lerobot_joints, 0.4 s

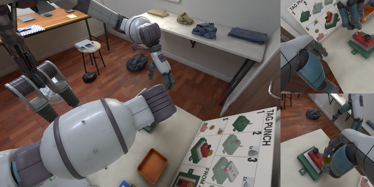R joints 78 30 -72 89 96 -69 -52, 663 27 116, 0 0 -100, -20 98 0, 16, tips 21 40 153, 34 78 155, 9 75 154. L joints 42 52 -33 119 47 -71 22, 631 234 119, 0 0 -100, -92 39 0, 97, tips 21 0 153, 30 -117 154, 6 -117 154. Torso joints 537. Base. Camera 750 -295 607, -26 62 -74, 91 42 3
{"right_j1.pos": 78.0, "right_j2.pos": 30.2, "right_j3.pos": -71.6, "right_j4.pos": 89.1, "right_j5.pos": 95.7, "right_j6.pos": -69.1, "right_j7.pos": -51.6, "right_grip.pos": 13, "right_thumb_x.pos": 21.5, "right_thumb_y.pos": 40.1, "right_thumb_z.pos": 152.8, "right_index_x.pos": 34.4, "right_index_y.pos": 77.5, "right_index_z.pos": 154.8, "right_middle_x.pos": 9.2, "right_middle_y.pos": 75.1, "right_middle_z.pos": 154.5, "left_j1.pos": 42.0, "left_j2.pos": 52.1, "left_j3.pos": -33.3, "left_j4.pos": 118.5, "left_j5.pos": 47.4, "left_j6.pos": -70.9, "left_j7.pos": 21.6, "left_grip.pos": 81, "left_thumb_x.pos": 21.4, "left_thumb_y.pos": 0.4, "left_thumb_z.pos": 153.4, "left_index_x.pos": 29.9, "left_index_y.pos": -116.8, "left_index_z.pos": 154.3, "left_middle_x.pos": 5.9, "left_middle_y.pos": -116.8, "left_middle_z.pos": 154.4, "t1.pos": 536.7, "forward.pos": 0.0, "left.pos": 0.0, "turn_left.pos": 0.0}

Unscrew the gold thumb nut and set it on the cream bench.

{"right_j1.pos": 74.2, "right_j2.pos": 44.1, "right_j3.pos": -70.9, "right_j4.pos": 101.9, "right_j5.pos": 89.2, "right_j6.pos": -60.4, "right_j7.pos": -35.1, "right_grip.pos": 1, "right_thumb_x.pos": 22.0, "right_thumb_y.pos": 56.8, "right_thumb_z.pos": 147.4, "right_index_x.pos": 32.4, "right_index_y.pos": 68.4, "right_index_z.pos": 151.7, "right_middle_x.pos": 9.0, "right_middle_y.pos": 66.9, "right_middle_z.pos": 151.2, "left_j1.pos": 42.0, "left_j2.pos": 52.1, "left_j3.pos": -33.3, "left_j4.pos": 118.5, "left_j5.pos": 47.4, "left_j6.pos": -70.9, "left_j7.pos": 21.6, "left_grip.pos": 82, "left_thumb_x.pos": 21.6, "left_thumb_y.pos": 0.8, "left_thumb_z.pos": 153.4, "left_index_x.pos": 29.8, "left_index_y.pos": -116.9, "left_index_z.pos": 154.3, "left_middle_x.pos": 5.9, "left_middle_y.pos": -117.0, "left_middle_z.pos": 154.4, "t1.pos": 536.4, "forward.pos": 0.0, "left.pos": -0.1, "turn_left.pos": 0.0}
